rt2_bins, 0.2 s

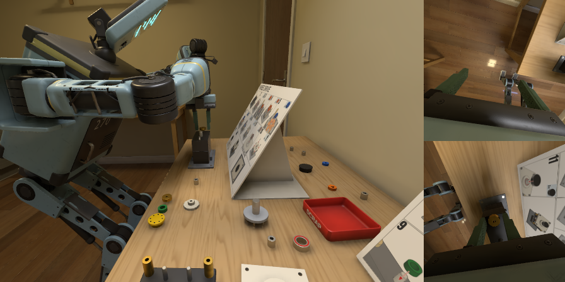R 486 -3 115, 1 -1 -100, 100 -2 1, 36. L 448 363 248, 0 0 -100, 0 -100 0, 110. Base. Camera 570 -757 297, -6 95 -30, 100 5 -5

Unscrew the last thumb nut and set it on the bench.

0 127 128 128 128 128 82 172 128 128 128 128 128 128 0 128 128 128
